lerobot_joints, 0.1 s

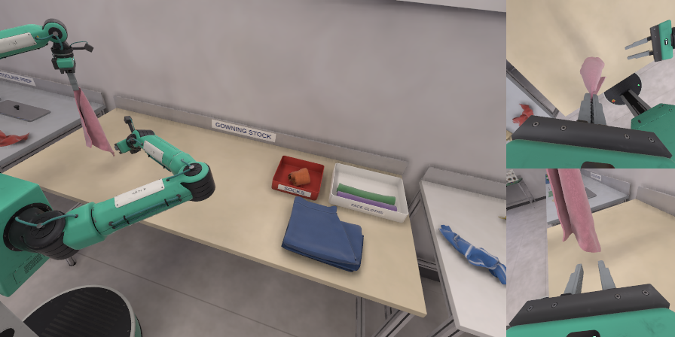R joints 108 51 -105 115 -60 28 -24, 571 -59 205, 24 82 -52, 96 -29 0, 29. L joints 139 18 -115 69 -45 102 -4, 600 116 433, 0 0 -100, -75 -67 0, 3. Torso joints 529. Base. Camera -225 -852 901, 76 18 -62, 28 -96 7
{"right_j1.pos": 108.1, "right_j2.pos": 50.6, "right_j3.pos": -104.9, "right_j4.pos": 115.0, "right_j5.pos": -59.6, "right_j6.pos": 27.7, "right_j7.pos": -24.0, "right_grip.pos": 27, "left_j1.pos": 139.1, "left_j2.pos": 18.4, "left_j3.pos": -115.0, "left_j4.pos": 68.7, "left_j5.pos": -45.1, "left_j6.pos": 101.6, "left_j7.pos": -3.8, "left_grip.pos": 2, "t1.pos": 528.7, "forward.pos": 0.0, "left.pos": 0.0, "turn_left.pos": 0.0}

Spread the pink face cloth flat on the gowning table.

{"right_j1.pos": 109.5, "right_j2.pos": 49.1, "right_j3.pos": -107.0, "right_j4.pos": 116.5, "right_j5.pos": -61.7, "right_j6.pos": 23.4, "right_j7.pos": -20.5, "right_grip.pos": 27, "left_j1.pos": 139.7, "left_j2.pos": 18.1, "left_j3.pos": -116.4, "left_j4.pos": 68.8, "left_j5.pos": -44.2, "left_j6.pos": 101.0, "left_j7.pos": 3.1, "left_grip.pos": 2, "t1.pos": 529.6, "forward.pos": 0.0, "left.pos": 0.0, "turn_left.pos": 0.0}
